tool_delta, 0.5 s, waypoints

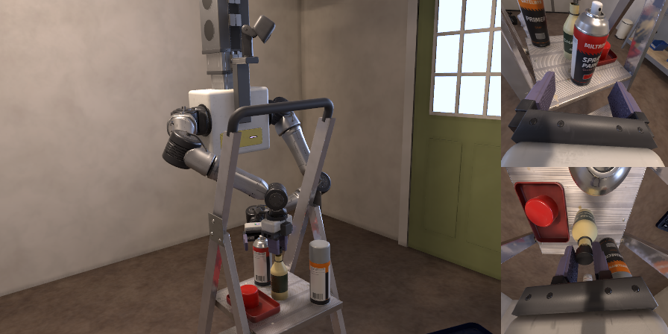R 62 571 1250, 0 100 0, 69 0 72, 26. L 5 644 1451, 8 25 -96, -100 0 -8, 88. Base. Camera 1465, -1 23 97, 100 4 0

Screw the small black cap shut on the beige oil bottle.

R499501513500500500474 L500500500500500500500
